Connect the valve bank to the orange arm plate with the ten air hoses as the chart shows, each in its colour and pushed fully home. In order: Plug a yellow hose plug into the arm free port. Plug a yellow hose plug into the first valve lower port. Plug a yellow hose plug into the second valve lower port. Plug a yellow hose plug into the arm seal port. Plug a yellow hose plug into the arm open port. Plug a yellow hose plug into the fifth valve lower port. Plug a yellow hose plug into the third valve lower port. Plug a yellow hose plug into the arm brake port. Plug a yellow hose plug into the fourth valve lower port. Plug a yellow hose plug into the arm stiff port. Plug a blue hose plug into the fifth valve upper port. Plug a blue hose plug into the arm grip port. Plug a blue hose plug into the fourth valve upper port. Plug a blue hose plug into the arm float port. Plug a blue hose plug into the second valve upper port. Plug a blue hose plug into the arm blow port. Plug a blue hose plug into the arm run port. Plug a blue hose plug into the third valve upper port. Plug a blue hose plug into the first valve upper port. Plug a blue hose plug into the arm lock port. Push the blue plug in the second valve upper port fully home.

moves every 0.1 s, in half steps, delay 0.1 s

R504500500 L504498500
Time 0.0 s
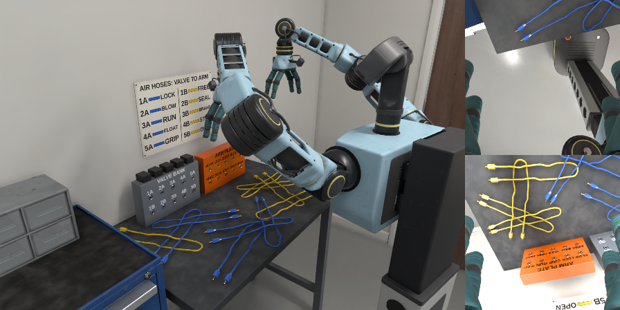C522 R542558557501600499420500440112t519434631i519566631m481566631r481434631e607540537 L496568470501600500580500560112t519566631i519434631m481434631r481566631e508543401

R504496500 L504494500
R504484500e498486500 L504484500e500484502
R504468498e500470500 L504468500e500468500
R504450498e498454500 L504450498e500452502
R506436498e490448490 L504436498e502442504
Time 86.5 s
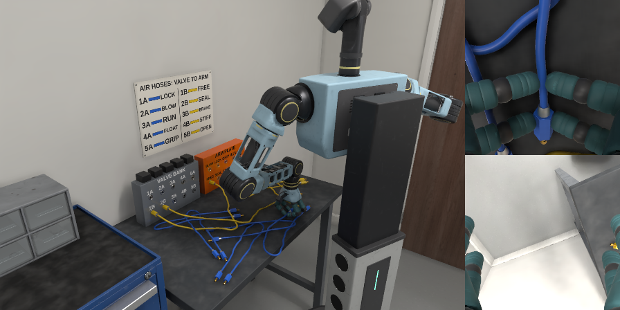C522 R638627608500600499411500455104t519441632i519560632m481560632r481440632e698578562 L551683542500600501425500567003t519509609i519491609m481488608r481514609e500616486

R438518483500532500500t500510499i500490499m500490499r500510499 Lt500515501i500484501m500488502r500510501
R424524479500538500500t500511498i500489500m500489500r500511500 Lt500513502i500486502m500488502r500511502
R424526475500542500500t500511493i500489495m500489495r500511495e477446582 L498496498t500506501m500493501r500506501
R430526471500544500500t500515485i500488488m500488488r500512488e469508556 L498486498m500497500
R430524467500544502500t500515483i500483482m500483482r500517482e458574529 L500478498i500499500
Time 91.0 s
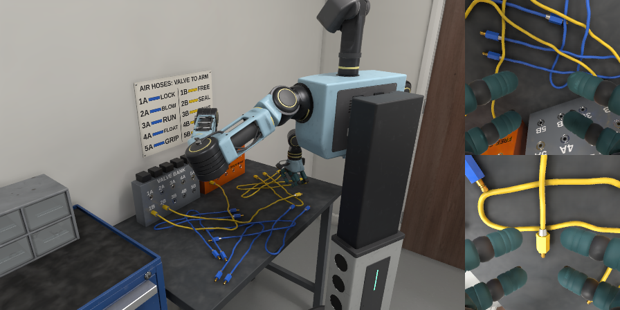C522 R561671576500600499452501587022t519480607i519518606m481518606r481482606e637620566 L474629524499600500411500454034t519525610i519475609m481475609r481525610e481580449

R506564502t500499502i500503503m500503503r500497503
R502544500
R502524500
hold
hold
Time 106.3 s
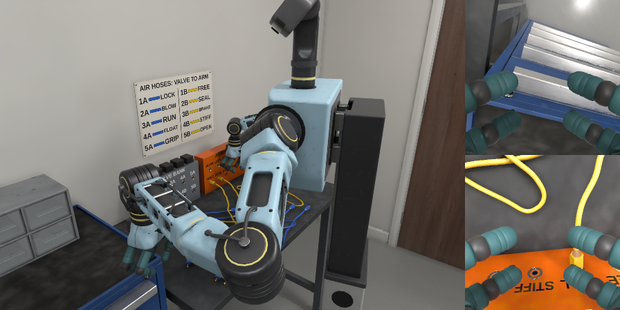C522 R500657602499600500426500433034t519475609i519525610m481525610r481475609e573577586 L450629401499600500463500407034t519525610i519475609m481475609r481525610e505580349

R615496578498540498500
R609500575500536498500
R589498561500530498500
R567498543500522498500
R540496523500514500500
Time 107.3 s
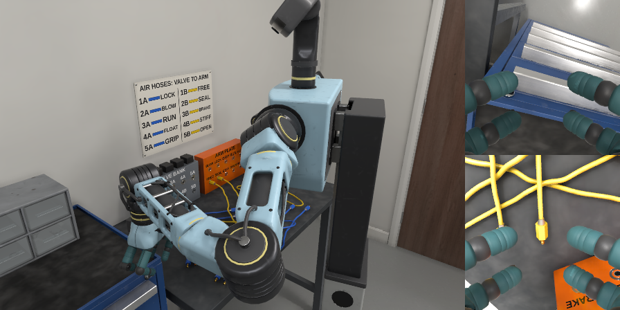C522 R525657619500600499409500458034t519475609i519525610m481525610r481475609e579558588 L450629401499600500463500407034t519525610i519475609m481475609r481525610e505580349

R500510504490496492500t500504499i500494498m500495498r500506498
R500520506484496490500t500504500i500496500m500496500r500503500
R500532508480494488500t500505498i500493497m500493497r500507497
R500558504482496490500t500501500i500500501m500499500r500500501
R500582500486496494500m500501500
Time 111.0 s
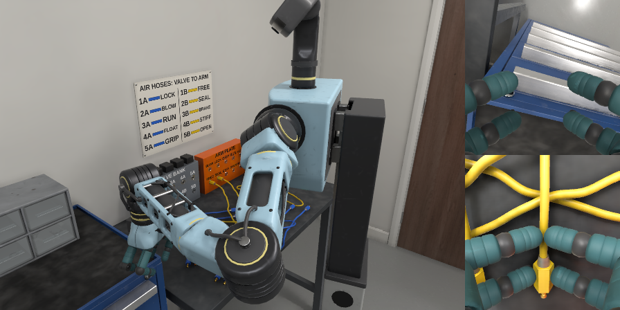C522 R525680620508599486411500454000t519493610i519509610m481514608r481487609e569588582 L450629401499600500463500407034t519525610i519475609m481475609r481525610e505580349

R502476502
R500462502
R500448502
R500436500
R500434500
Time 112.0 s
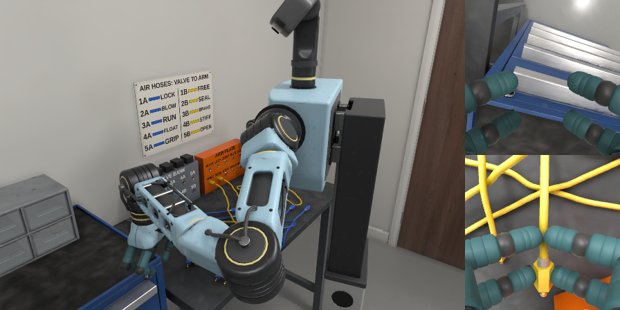C522 R524665620508599486411500454000t519493610i519509610m481514608r481487609e575578585 L450629401499600500463500407034t519525610i519475609m481475609r481525610e505580349

hold
hold
hold
R492488492502490502500
R480476482506478504500
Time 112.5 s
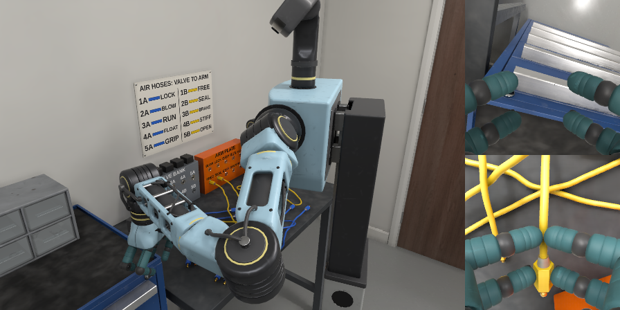C522 R524665620507599486412500453000t519493610i519509610m481514608r481487609e575578585 L450629401499600500463499407034t519525610i519475609m481475609r481525610e505580349

R456462469514460508500
R437458459518444514500
R429480461516442514500
R432512469514450514500
R444542487508468510500
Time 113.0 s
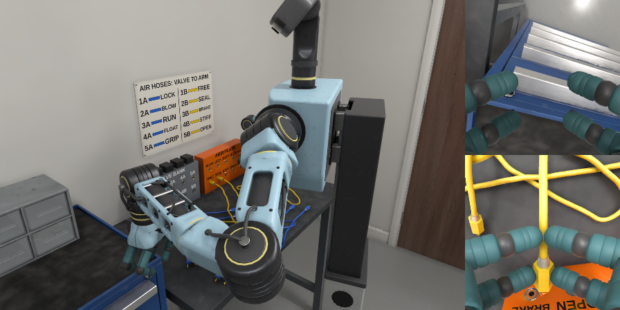C522 R512661614502600499433501426000t519493610i519509610m481514608r481487609e575575586 L450629401499600500463500407034t519525610i519475609m481475609r481525610e505580349

R458558499504482506500
R474554506
R486538506
R494522502
R498508500
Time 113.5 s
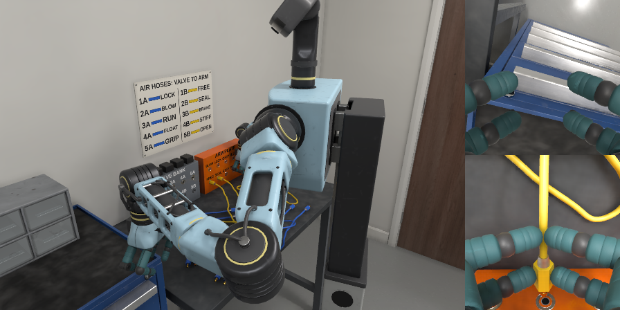C522 R507670615501600500437500422000t519493610i519509610m481514608r481487609e570585583 L450629401499600500463499407034t519525610i519475609m481475609r481525610e505580349

hold
hold
hold
R494502504502500502500
R486504510502500504500
R482504512
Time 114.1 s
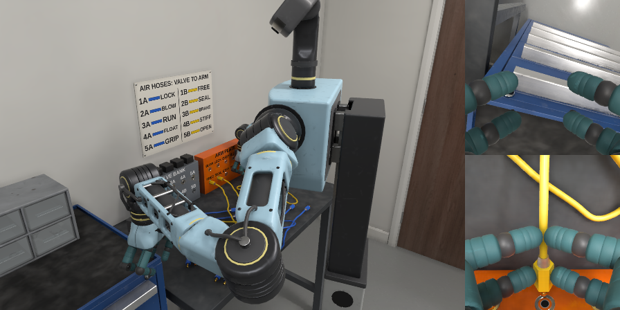C522 R506670616500600501437500422000t519493610i519509610m481514608r481487609e569586583 L450629401499600500463500407034t519525610i519475609m481475609r481525610e505580349

R482502514
R484498514
R484498514
R482498516
R482498516
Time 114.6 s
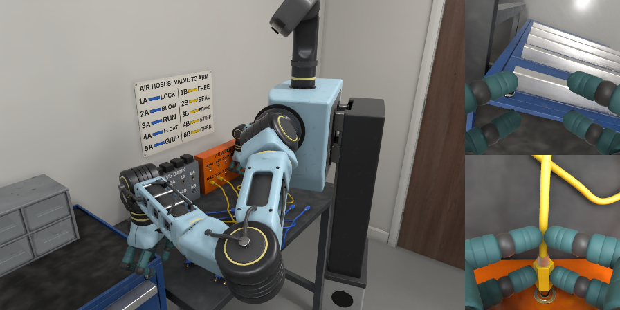C522 R502671618499600501437500422000t519493610i519509610m481513608r481488608e565588582 L450629401499600500463500407034t519525610i519475609m481475609r481525610e505580349

R480500516
R482498516
R484500514m500497499
R488500512
R498502504
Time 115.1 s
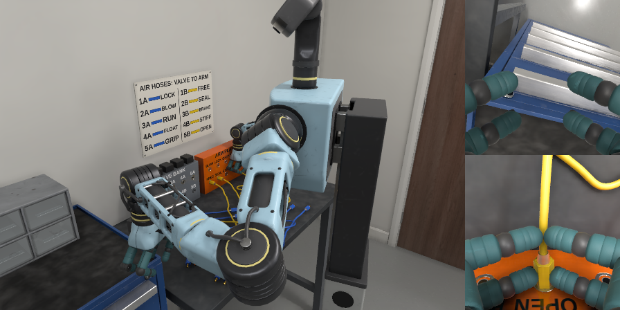C522 R500670620499600501437500422000t519493610i519509610m481513607r481489608e561590581 L450629401499600500463500407034t519525610i519475609m481475609r481525610e505580349

R504500498
R506500496
R504500498
hold
hold
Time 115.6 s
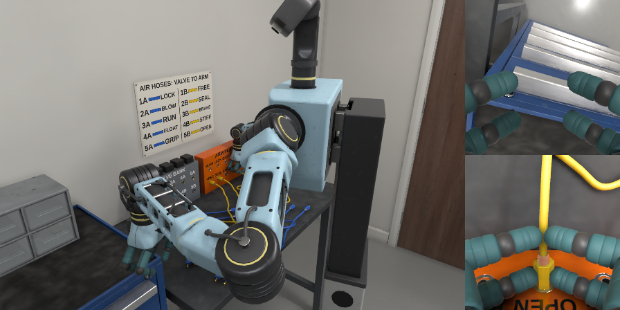C522 R500670620498600501437500422000t519493610i519509610m481513607r481489608e563589582 L450629401499600500464500407034t519525610i519475609m481475609r481525610e505580349

R502500498500500500500
hold
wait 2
Rt500502498i500496497m500498500r500501499
R502500500t500494500i500504499m500504501r500495501
Rt500486500i500513500m500510502r500489502
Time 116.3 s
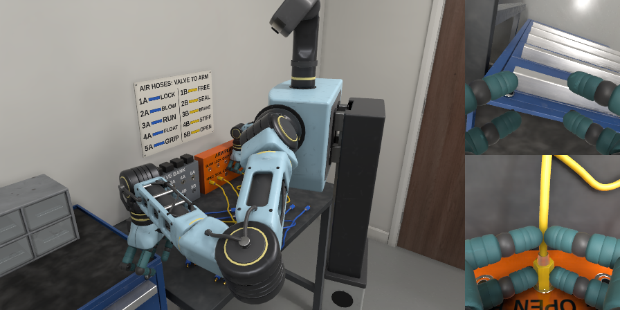C522 R500670620498600501437500422002t519491610i519510610m481513608r481488608e563589582 L450629401499600500463500407034t519525610i519475609m481475609r481525610e505580349

Rt500486500i500515500m500512502r500487502
R504492498t500488500r500490501
R508478492
R518456486
R532440482500502498500e546446521
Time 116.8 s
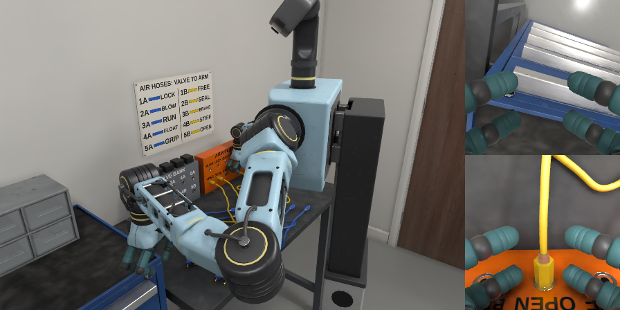C522 R502667619499600502437500422033t519475610i519524610m481525610r481475610e565587583 L450629401499600500463500407034t519525610i519475609m481475609r481525610e506580349

R550436489498510498500
R568444505496520498500
R584460531496534498500
R595474553496544498500
R599484567496550498500
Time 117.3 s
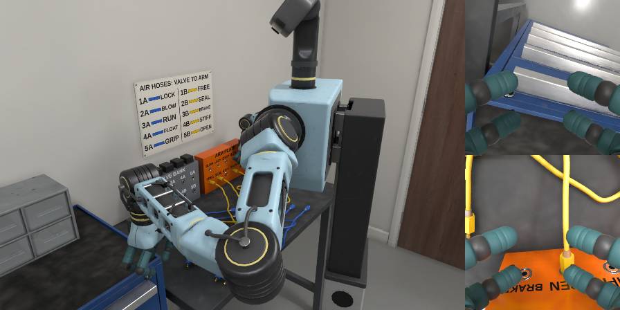C522 R516658623500600500424500435034t519475610i519525610m481525610r481475610e576573586 L450629401499600500463500407034t519525610i519475609m481475609r481525610e505580349

R595488569498550498500
R579492559498542498500
R559494543500530498500
R534496524500518500500
hold
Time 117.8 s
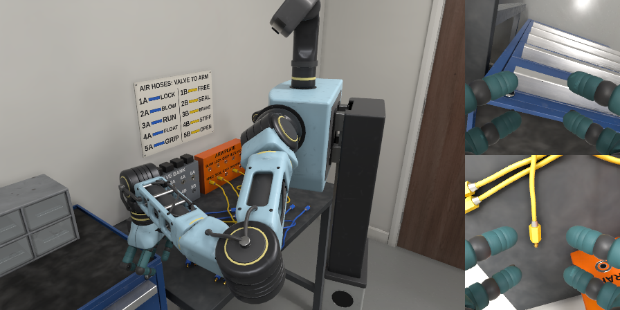C522 R529657633501600499411500455034t519475610i519525610m481525610r481475610e578567587 L450629401499600500463500407034t519525610i519475609m481475609r481525610e505580349

R508498502
R504498500
hold
hold
R500520506500496498500t500504499i500497499m500496499r500504499
R498546512500490498500
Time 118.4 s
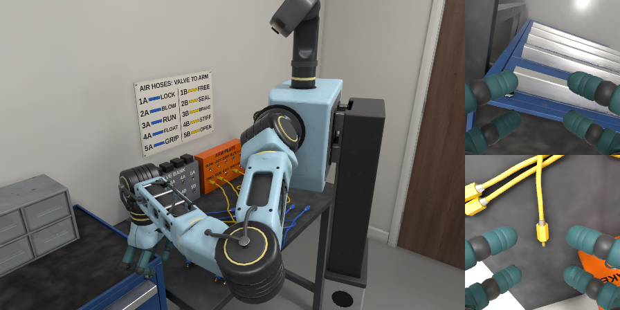C522 R529657634501600499410500456033t519476610i519524610m481525609r481475610e578567587 L450629401499600500463500407034t519525610i519475609m481475609r481525610e505580349

R496582510500490500500t500500499i500500499m500499500r500501500
R496606504502492500500t500503498i500495497m500495497r500505497
R496608498502494500500t500501500i500499500m500499500r500501500
R498596496t500504499i500495498m500496498r500505498
R500572498t500505497i500492496m500492496r500508496
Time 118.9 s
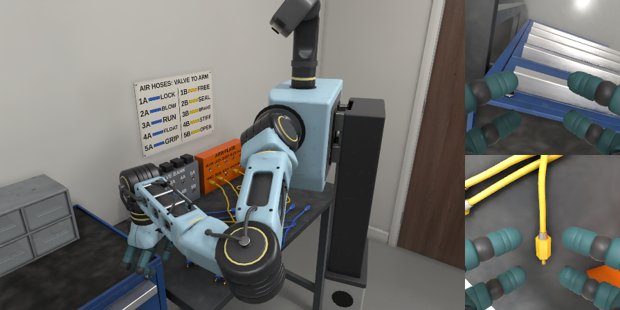C522 R529674635501600499413500451026t519479608i519521608m481520608r481480608e571585583 L450629401499600500463499407034t519525610i519475609m481475609r481525610e505580349

R500552498t500500501i500500501m500501501r500499501
R500530498i500503502
hold
hold
hold
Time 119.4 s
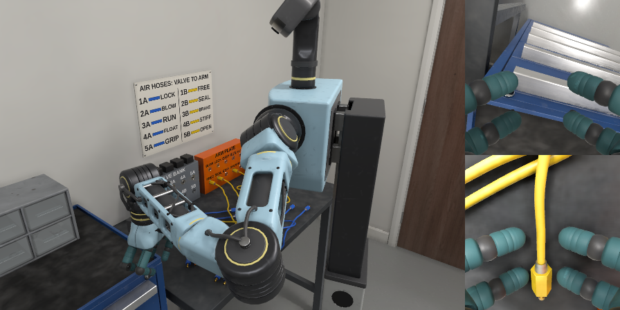C522 R528682635501600499413501451023t519480608i519520608m481520608r481480608e567589581 L450629401499600500463500407034t519525610i519475609m481475609r481525610e505580349

Rt500498501m500501501
Ri500502501
Rt500504501i500496501m500496501r500504501
hold
Rm500496501r500504501
Rt500505500i500496500m500496500r500505500
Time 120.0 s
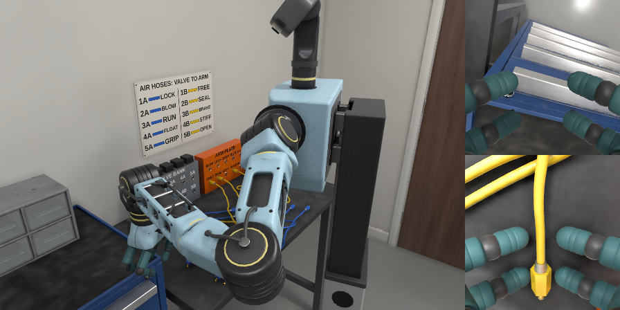C522 R528682635501600500413501451016t519484609i519516609m481517609r481483609e567589581 L450629401499600500463500407034t519525610i519475609m481475609r481525610e505580349

Rt500505500i500496500m500495500r500505500
Rt500505500i500496500m500500501r500500501
Rt500504501i500496501
Rt500505500i500496500r500499500
Rt500505500i500496500
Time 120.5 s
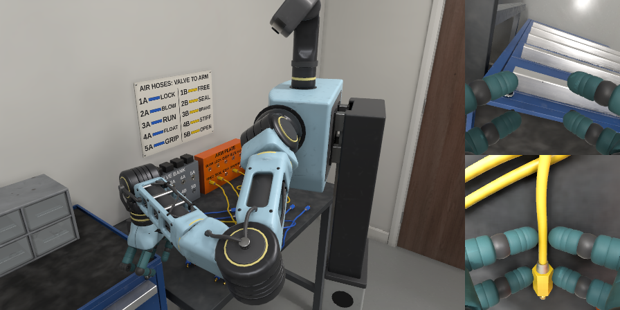C522 R528682635501600500413501451004t519491609i519511609m481515609r481485609e567589581 L450629401499600500463500407034t519525610i519475609m481475609r481525610e505580349

Rt500505500i500495500
Rt500502498i500497498m500496498r500504498
Rt500507494i500489492m500489493r500512493
R502502498t500511490i500483486m500483487r500517487
R502492498t500512490i500482485m500482486r500518486
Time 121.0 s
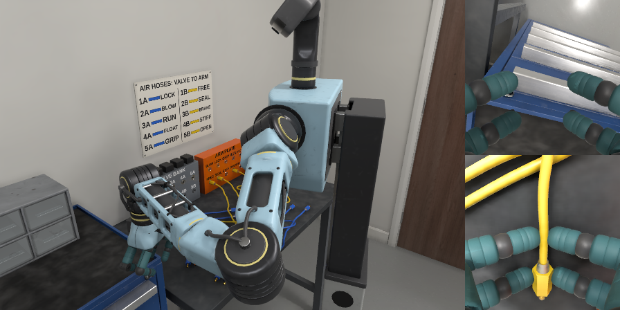C522 R528682635501600499413501451003t519492609i519511608m481514608r481487608e567589581 L450629401499600500463500407034t519525610i519475609m481475609r481525610e505580349

R502478500m500483486
R502464500r500516487
R502448500
R502436498
R500434500
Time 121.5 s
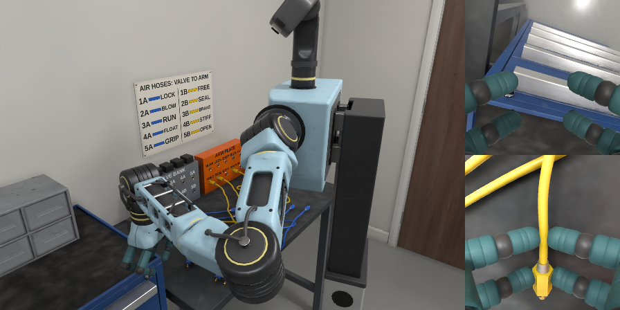C522 R529675635501600500413501451003t519492609i519510608m481513608r481487608e571584583 L450629401499600500463499407034t519525610i519475609m481475609r481525610e505580349

R500444498
R502462498
hold
hold
hold
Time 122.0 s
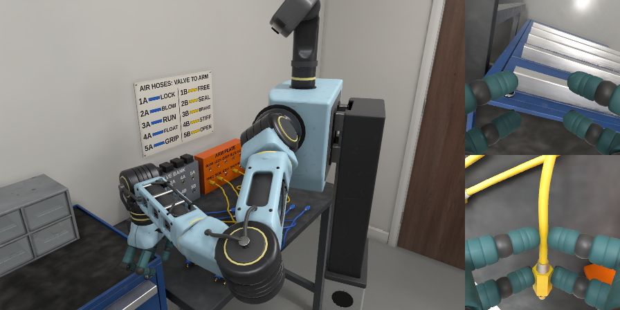C522 R529668635501600500413501451003t519492609i519510608m481513608r481487608e575579585 L450629401499600500463499407034t519525610i519475609m481475609r481525610e505580349

hold
hold
R494488488
R486476476500496500500
R473454454500492500500
R463438435498488500500
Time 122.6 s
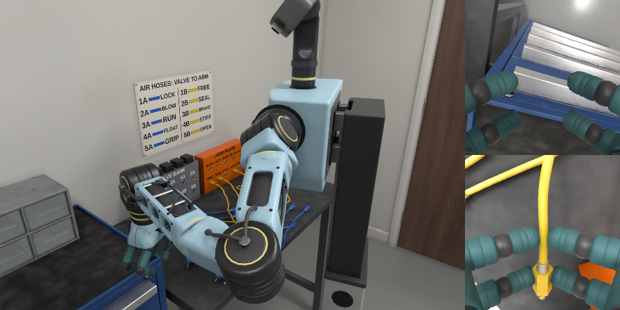C522 R527665633501600500414501449003t519492609i519510608m481513608r481487608e576576586 L450629401499600500463499407034t519525610i519475609m481475609r481525610e505580349

R453424419498486500500
R445422411498484500500
R435434403498480502500
R427450397498478502500
R419470393498478500500
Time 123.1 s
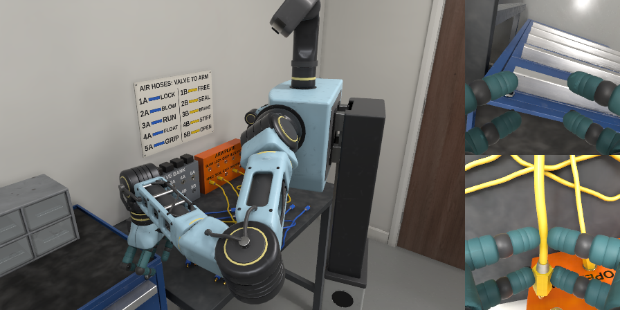C522 R515652615501600500420501440003t519492609i519510608m481513608r481487608e578564587 L450629401499600500463499407034t519525610i519475609m481475609r481525610e505580349

R415484393498478500500m500484487
R410492391498476500500
R408494391500476502500
R406494387500476502500
R406496385500478502500
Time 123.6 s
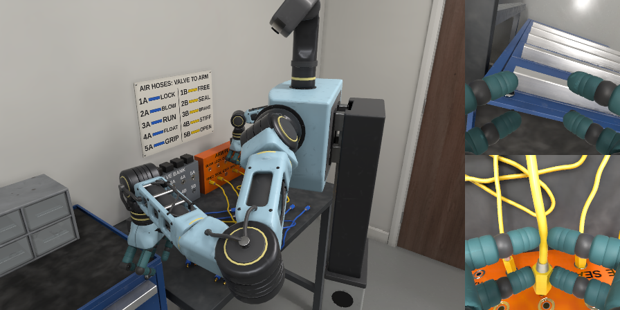C522 R498650594501600500431501428003t519492609i519510608m481513608r481487608e572579585 L450629401499600500463499407034t519525610i519475609m481475609r481525610e505580349

R408504387502482504500t500510492i500485488m500486489r500514489
R411514393502486504500t500509494i500487491m500489492r500511492
R411524395504492506500t500507495i500490493m500492494r500508494
R411530397504494506500t500505497i500493496m500495497r500505497
R415534401504496508500t500503498i500496498m500498499r500502499
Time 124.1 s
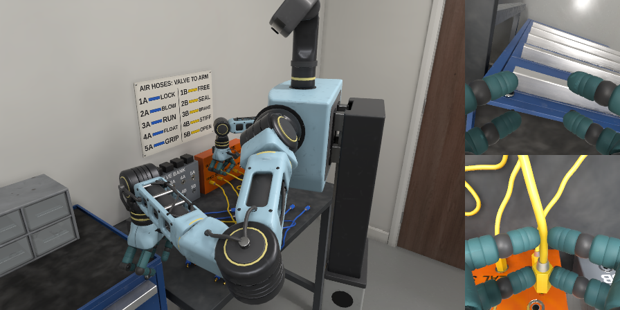C522 R478654571499600502438501422003t519491609i519511609m481513608r481487608e557594579 L450629401499600500463499407034t519525610i519475609m481475609r481525610e505580349

R421540409504498508500
R433554433504498506500
R445566457
R460572485
R472568502
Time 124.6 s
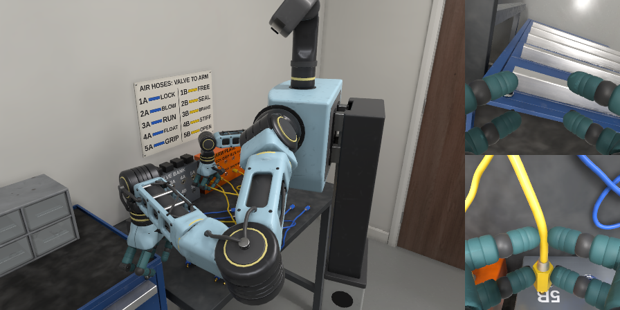C522 R466664560497600504439501421003t519491609i519511609m481514608r481487608e543602569 L450629401499600500463500407034t519525610i519475609m481475609r481525610e506580349

R484554512
R492536512
R498520508
hold
hold
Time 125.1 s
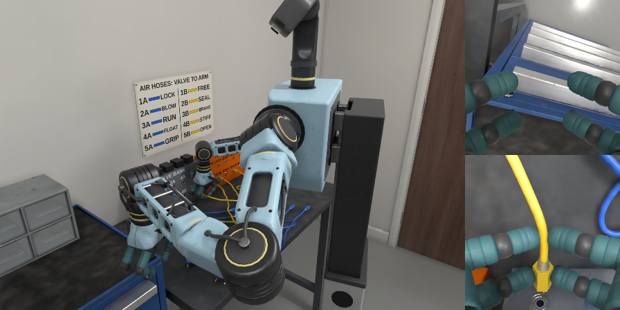C522 R463671561496600504439501421003t519491609i519511609m481514608r481487608e541604567 L450629401499600500463500407034t519525610i519475609m481475609r481525610e506580349

R504500502500500502500
hold
hold
hold
hold
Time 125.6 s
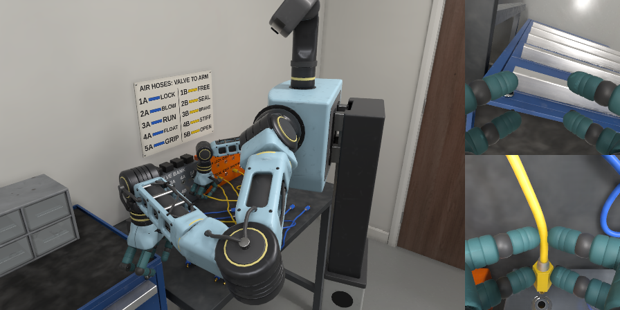C522 R463671561495600504439500421003t519491609i519511609m481514608r481487608e541604567 L450629401499600500463500407034t519525610i519475609m481475609r481525610e506580349

R500498502506498506500
R500496504510496512500
R498496504510496512500
R498498506
R494500510502498504500
R490500514
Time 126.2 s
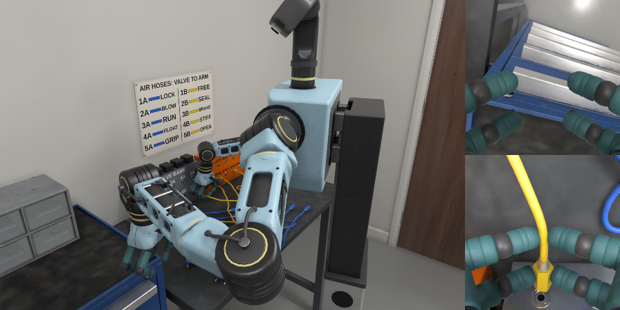C522 R463671562490599508441501419003t519491609i519511609m481514608r481487608e543604568 L450629401499600500463500407034t519525610i519475609m481475609r481525610e506580349

R486500514
R482500514
R480500514
R478498516
R480498516
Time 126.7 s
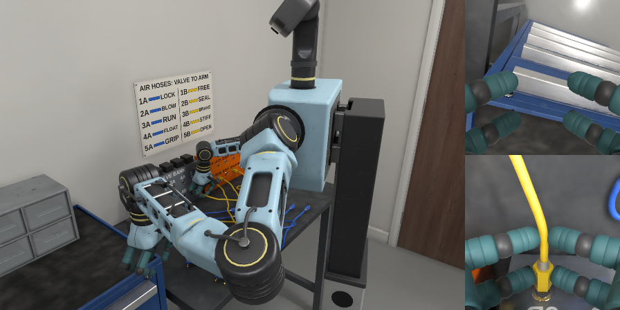C522 R459671565490599508441500419003t519491609i519511609m481514608r481487608e540603567 L450629401499600500463500407034t519525610i519475609m481475609r481525610e506580349

R482498516
R484498514
R488500512
R498502504
R506502498
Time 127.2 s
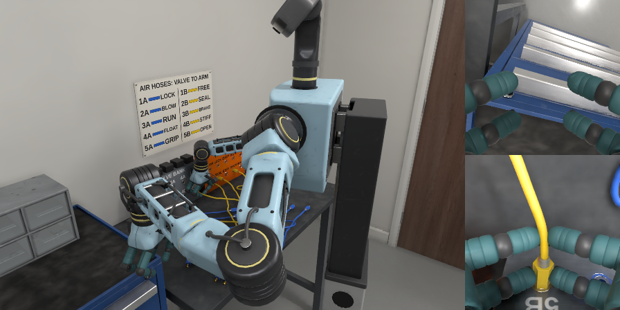C522 R457671566489599508441500419003t519491609i519511609m481513608r481487608e538603566 L450629401499600500463500407034t519525610i519475609m481475609r481525610e505580349

hold
R506500498
hold
hold
hold
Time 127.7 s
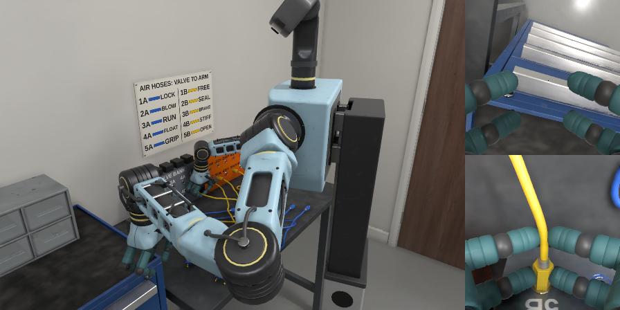C522 R458671566489599508441500419003t519491609i519511609m481513608r481487608e539603567 L450629401499600500463500407034t519525610i519475609m481475609r481525610e505580349

R502500500
hold
Rt500501499i500497498m500499500r500501500
Rt500494500i500504500m500504501r500496501
Rt500486501i500511501m500510502r500490502
Rt500485501i500514501m500512502r500488502
R504492500i500511500m500509501r500491501
R508480496
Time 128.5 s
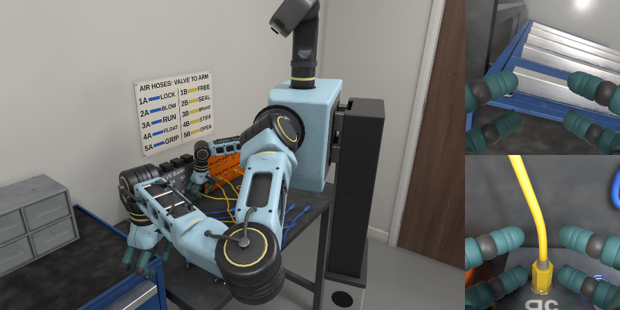C522 R458671566489599508441500419030t519477610i519523610m481523610r481477610e539603567 L450629401499600500463500407034t519525610i519475609m481475609r481525610e506580349

R516460490498500498500
R530438484496502494500
R550430491492508492500
R572438509492520490500
R593458537492532490500e571472541
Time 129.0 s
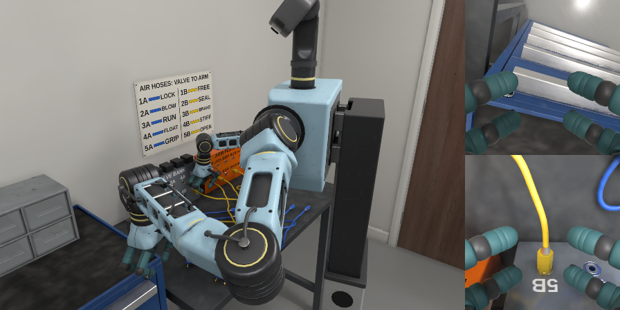C522 R466660565493600506436500423034t519475610i519525609m481525610r481475610e545601571 L450629401499600500463500407034t519525610i519475609m481475609r481525610e506580349

R609476561494546492500
R619488578494554494500
R625492588496558496500
R627494596496558496500
R625496600496558498500
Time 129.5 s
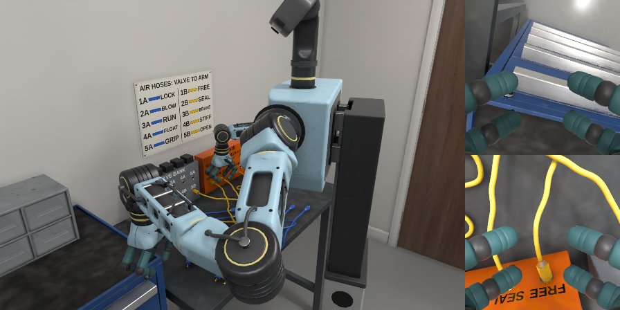C522 R487657579497600504415500447034t519475610i519525609m481525610r481475610e564592580 L450629401499600500463500407034t519525610i519475609m481475609r481525610e506580349

R623498600498560498500
R621498596498560498500
R621496594498560498500
R621496592496558498500
R619496590496558498500
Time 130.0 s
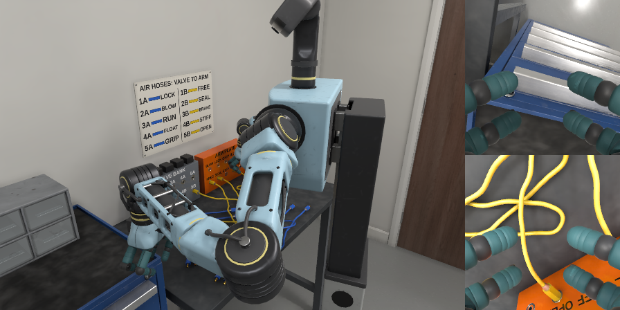C522 R511658599499600502401500486034t519475610i519525609m481525610r481475610e580570586 L450629401499600500463500407034t519525610i519475609m481475609r481525610e505580349

R617498590496558498500e476344518
R617496592498558498500e470374508
R621494596500558500500e484412498
R623492598500558500500e498444494
R623494596500558500500
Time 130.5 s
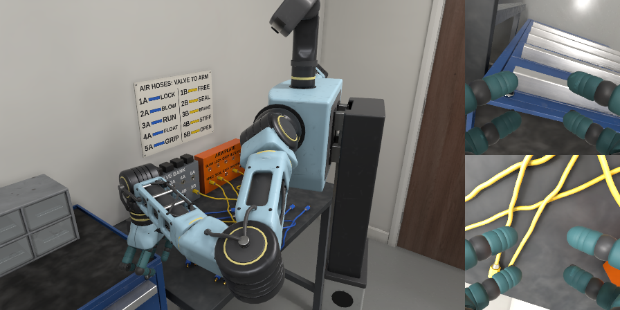C522 R536657619500600500404500530034t519475610i519525609m481525610r481475610e576546588 L450629401499600500463500407034t519525610i519475609m481475609r481525610e505580349

R609496585498552500500
R587496567498540500500
R559498543500528500500
R532498522
R514498508
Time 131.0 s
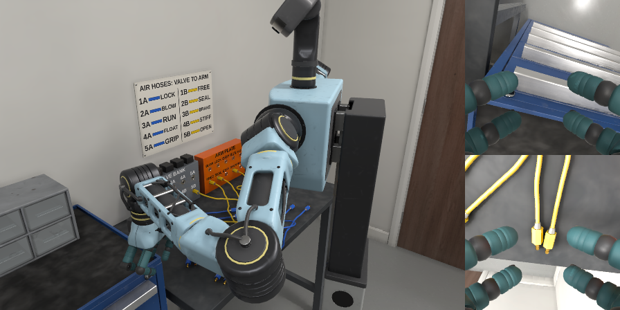C522 R550657630499600499414500551034t519475610i519525609m481525610r481475610e578546587 L450628401499600500463500407034t519525610i519475609m481475609r481525610e505580349

hold
hold
hold
R508516498t500503499i500495500m500496500r500504500
R514538498
R516570498t500504500i500495500m500496500r500504500
